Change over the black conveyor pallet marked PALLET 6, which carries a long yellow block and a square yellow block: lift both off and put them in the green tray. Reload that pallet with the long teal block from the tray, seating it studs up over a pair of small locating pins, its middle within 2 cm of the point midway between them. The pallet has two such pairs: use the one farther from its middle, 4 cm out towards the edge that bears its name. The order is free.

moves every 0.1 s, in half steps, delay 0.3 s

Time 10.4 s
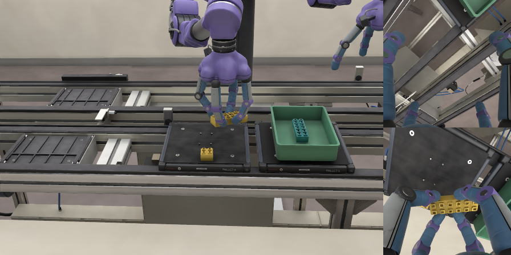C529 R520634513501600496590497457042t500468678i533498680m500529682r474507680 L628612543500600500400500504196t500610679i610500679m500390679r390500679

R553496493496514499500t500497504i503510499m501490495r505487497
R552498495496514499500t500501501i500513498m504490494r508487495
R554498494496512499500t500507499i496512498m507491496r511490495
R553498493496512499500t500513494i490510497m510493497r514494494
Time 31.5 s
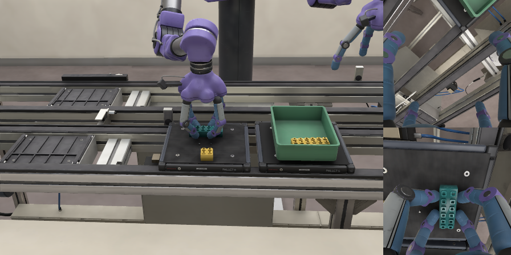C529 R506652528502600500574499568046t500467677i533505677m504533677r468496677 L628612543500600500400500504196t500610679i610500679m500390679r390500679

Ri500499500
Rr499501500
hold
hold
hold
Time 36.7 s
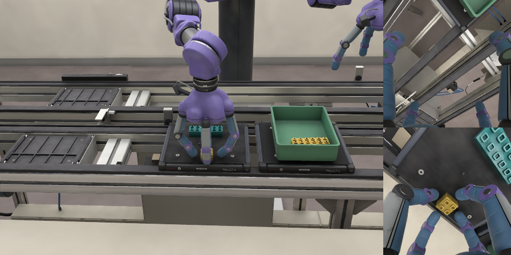C529 R507651497500600500600500494053t500464679i536500678m500536679r465500678 L628612543500600500400500504196t500610679i610500679m500390679r390500679

Ri488500500r511500500
Rt500511500i488500500m500488500r512500500
Rt500503499i496500498m500495498r504500498
Rt500506497i491500495m500490495r510500495
Rt500510495i486500493m500485492r513500493
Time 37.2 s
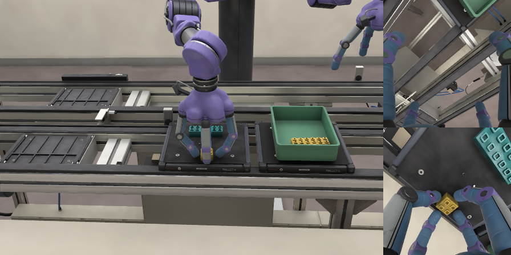C529 R507651497501600500600499494036t500473679i529500679m500529679r471500679 L628612543500600500400500504196t500610679i610500679m500390679r390500679

Ri487500494m500487493
Rt500507496i490500495m500489495r509500496
Ri490500495
hold
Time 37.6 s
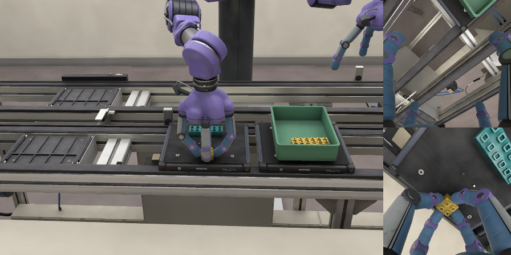C529 R507651497501600500600499494027t500477678i524500677m500524678r477500677 L628612543500600500400500504196t500610679i610500679m500390679r390500679

hold
hold
hold
R498490500
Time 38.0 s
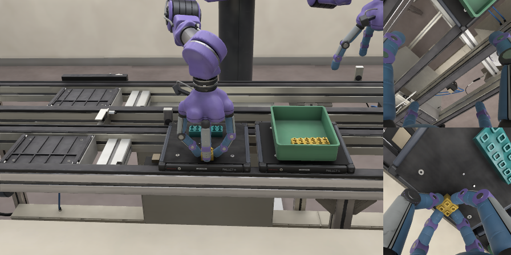C529 R507651497501600500600499494027t500477678i524500678m500524678r477500677 L628612543500600500400500504196t500610679i610500679m500390679r390500679

R498480500
R498472500
R500468500
R500466500500502500500
R500464500500504500500
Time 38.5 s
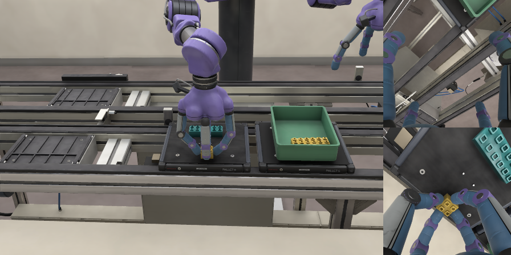C529 R507649497500600500600500494027t500477678i524500678m500523678r477500677 L628612543500600500400500504196t500610679i610500679m500390679r390500679

R504462499500508500500
R508458501500512500500
R519460507502514502500
R532466512502516500500t500508496m501488494
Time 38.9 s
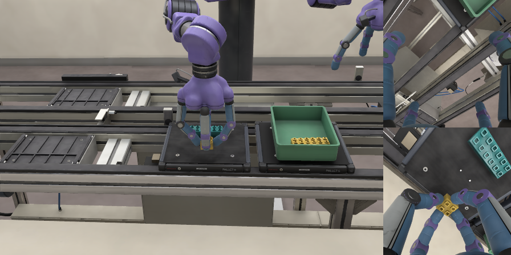C529 R507642497501600499600499493027t500477678i524500678m500523678r477500677 L628612543500600500400500504196t500610679i610500679m500390679r390500679

R542478514502518500500t500509496i488500495m501487494r511500495
R547490516502518500500t500511495i486500493m501485492r513500494
R549498517500518500500i485500493m501484492r514500493
R549500519500518500500
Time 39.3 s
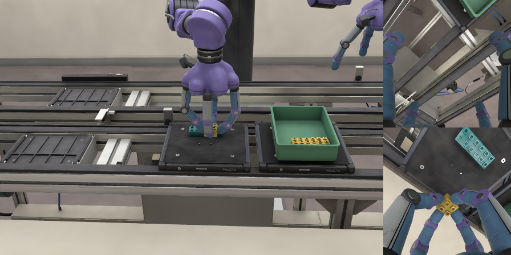C529 R511633498500600499598500482027t500477678i524500678m500523678r477500677 L628612543500600500400500504196t500610679i610500679m500390679r390500679

R551500521502518500500
R553500521502518500500
R555502521500520500500
R555500521500520500500
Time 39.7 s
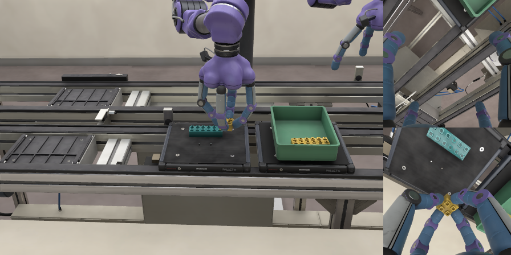C529 R521632502500600499595500469026t500477678i523500678m500523678r477500677 L628612543500600500400500504196t500610679i610500679m500390679r390500679

R555500521502520500500
R553498519502520500500
R553498519500520500500
R555498521500518500500
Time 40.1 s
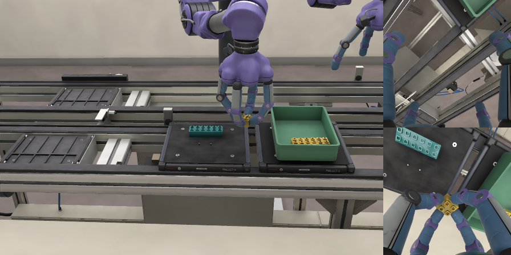C529 R533632507500600499589500455026t500477678i523500678m500523678r477500677 L628612543500600500400500504196t500610679i610500679m500390679r390500679

R556500522500518500500
R558500522500520500500
R555500521502520500500
R553500517500518500500
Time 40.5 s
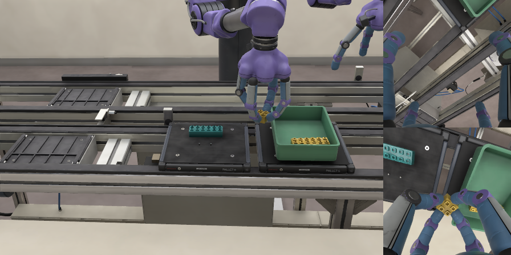C529 R545632511500600500581500442026t500477678i523500678m500523678r477500677 L628612543500600500400500504196t500610679i610500679m500390679r390500679

R551500517500518500500
R551502517500516500500
R549502515500510500500
R545508516500506500500
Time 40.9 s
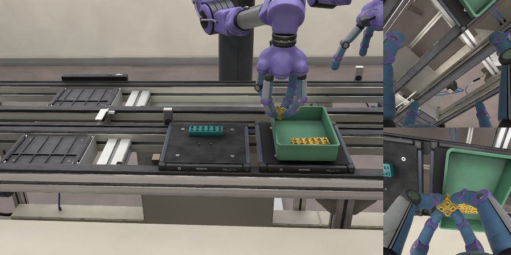C529 R557632515500600500572500430026t500477678i523500678m500523678r477500677 L628612543500600500400500504196t500610679i610500679m500390679r390500679

R540516513t500509495i488500494m501487494r510499495
R532526512t500508496i490500495m501490495r508499497
R519534507
R509536505
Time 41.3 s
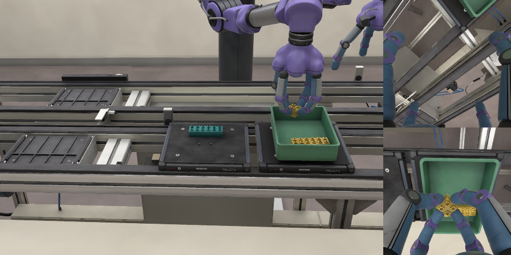C529 R568632519499600500565500424026t500477678i523500678m500523678r477500677 L628612543500600500400500504196t500610679i610500679m500390679r390500679

R500536500m501489495
R498534498
R500528498
R502524500
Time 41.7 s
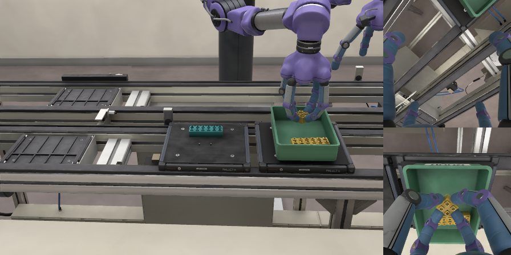C529 R573639521499600500565500424027t500477678i524500678m500524678r477500678 L628612543500600500400500504196t500610679i610500679m500390679r390500679

R502514500
R500504500
hold
hold
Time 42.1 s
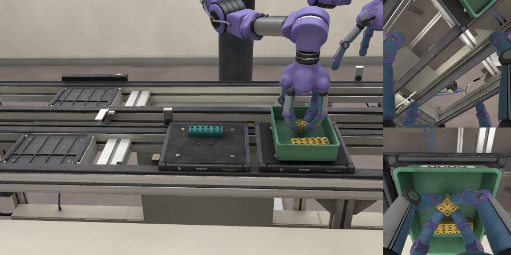C529 R573646520499600500565500424027t500477678i524500678m500524678r477500678 L628612543500600500400500504196t500610679i610500679m500390679r390500679

hold
R500502500
R500506500
R500508500
R498508500
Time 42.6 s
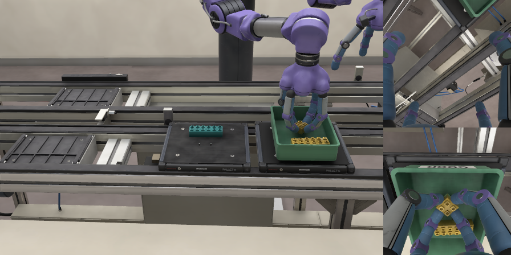C529 R573646520500600500565500424027t500477678i524500678m500524678r477500678 L628612543500600500400500504196t500610679i610500679m500390679r390500679

hold
R500504500
R502506500
R500506500
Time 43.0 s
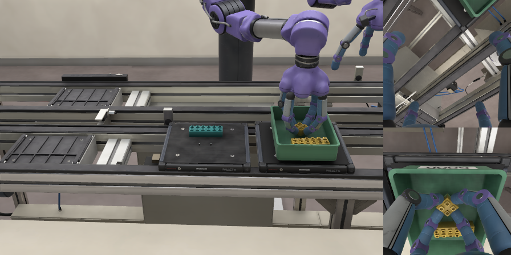C529 R573648520500600500565500424027t500477678i524500678m500524678r477500678 L628612543500600500400500504196t500610679i610500679m500390679r390500679

R500508500
R500500500t500509496i489499495m501487494r510499495
Rt500509495
hold
hold
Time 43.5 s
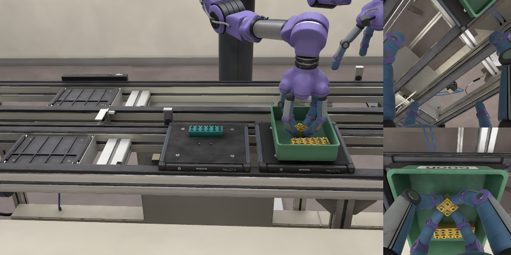C529 R573648520500600500565500424027t500477678i523500678m500524678r477500678 L628612543500600500400500504196t500610679i610500679m500390679r390500679

hold
hold
Rt500505498i494500498m500494497r505500498
Rt500500501i499500500m500499500r501500500
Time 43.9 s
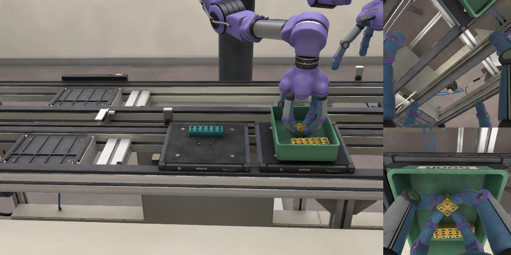C529 R573648520500600500565500424027t500477678i524499678m500523678r477500678 L628612543500600500400500504196t500610679i610500679m500390679r390500679

Rt500498500i502500500m500502500r498500500
Rt500496500i504500500m500504500r496500500
Rt500489500i511500500m500511500r489500500
Rt500485500i516500500m500515500r484500500
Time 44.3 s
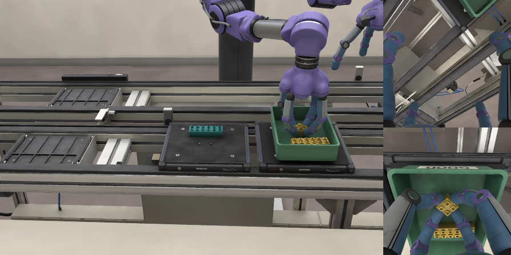C529 R573648520500600500565500424029t500476679i524500678m500524679r476500678 L628612543500600500400500504196t500610679i610500679m500390679r390500679

Ri512500500m500512500r488500500
Rt500494500
Ri502500501r498500501
hold
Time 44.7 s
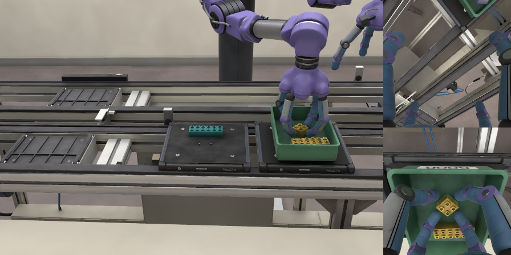C529 R573648520500600500565500424053t500464679i536500678m500536679r465500678 L628612543500600500400500504196t500610679i610500679m500390679r390500679

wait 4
R500494500
R498482498
R498468498
R498460498
R500456498
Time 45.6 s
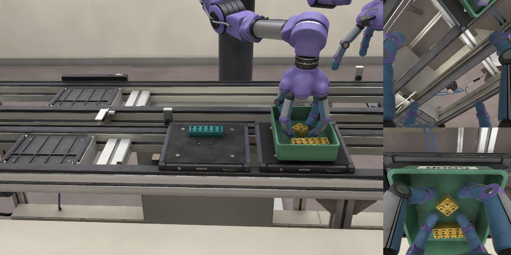C529 R573648520500600500565500424061t500460679i540500679m500540679r460500679 L628612543500600500400500504196t500610679i610500679m500390679r390500679

R500454498
R500456498
R502466500
R502478502
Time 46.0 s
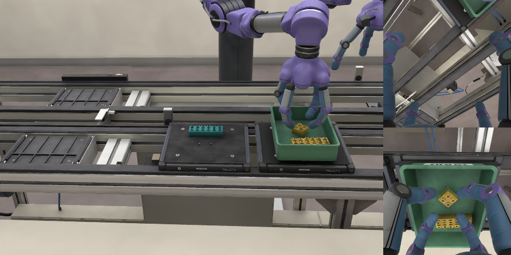C529 R572640520500600500565500424061t500460679i540500679m500540679r460500679 L628612543500600500400500504196t500610679i610500679m500390679r390500679

hold
R500498500
hold
hold
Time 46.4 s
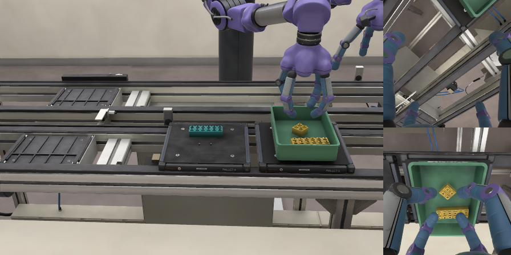C529 R573632520500600500565500424061t500460679i540500679m500540679r460500679 L628612543500600500400500504196t500610679i610500679m500390679r390500679

R496490499t500488500i512500500m500512500r488500500
R489480495t500476500i524500500m500524500r476500500
R485470492t500466500i534500500m500534500r465500500
R484468490t500471500i530500500m500530500r469500500
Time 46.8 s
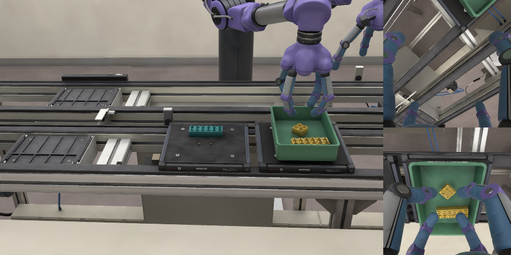C529 R573632520500600500565500424061t500460679i540500679m500540679r460500679 L628612543500600500400500504196t500610679i610500679m500390679r390500679

R484466488t500483500
R482464488r491500499
R482462488
R482466488
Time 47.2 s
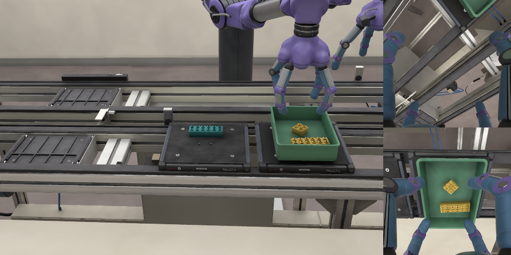C529 R570626518500600500565500424124t500427679i571500680m500571679r429500680 L628612543500600500400500504196t500610679i610500679m500390679r390500679

R484470490
R489476493
R494486497
hold
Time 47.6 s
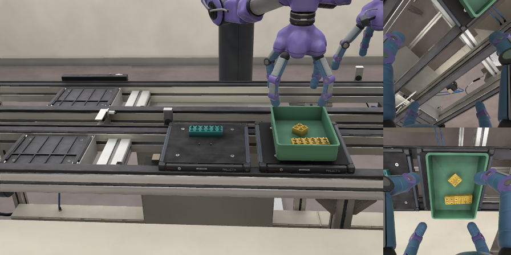C529 R566619516500600500565500424139t500421679i579500679m500579679r420500679 L628612543500600500400500504196t500610679i610500679m500390679r390500679

R500500500
hold
hold
hold
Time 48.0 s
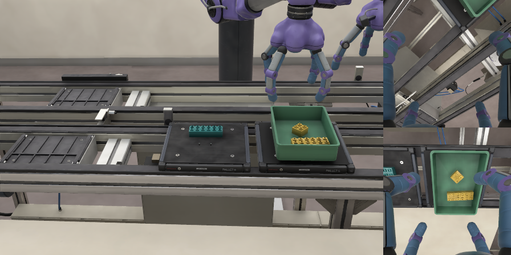C529 R564615515500600500565500424139t500421679i579500679m500579679r420500679 L628612543500600500400500504196t500610679i610500679m500390679r390500679

hold
hold
hold
hold
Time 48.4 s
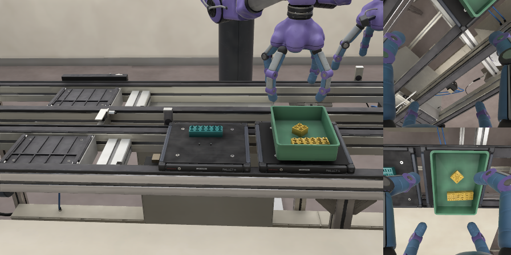C529 R564615515500600500565500424139t500421679i579500679m500579679r420500679 L628612543500600500400500504196t500610679i610500679m500390679r390500679

hold
hold
hold
hold
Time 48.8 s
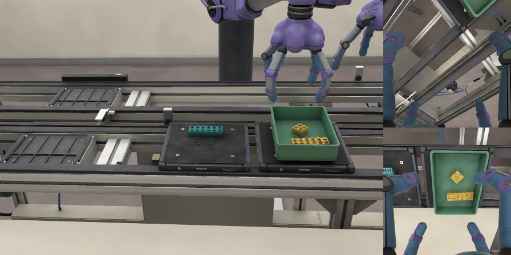C529 R564615515500600500565500424139t500421679i579500679m500579679r420500679 L628612543500600500400500504196t500610679i610500679m500390679r390500679

done
